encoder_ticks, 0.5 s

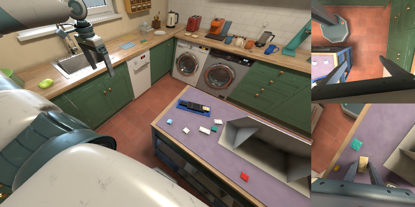R joints 75 91 -105 103 -97 61 -94, 382 -631 882, -1 0 -100, 95 31 -1, 41. L joints 12 105 -2 116 108 -92 24, 400 542 1205, 0 0 -100, 0 100 0, 128. Torso joints 809. Base. Camera 119 39 1529, 54 32 -77, 51 -86 0
2897,3084,856,3222,939,2742,982,41,2185,3248,2021,3367,3277,999,2326,128,809,0,0,2048

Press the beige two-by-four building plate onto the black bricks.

2910,3097,875,3239,943,2774,983,1,2187,3247,2020,3367,3277,999,2326,128,809,0,0,2048
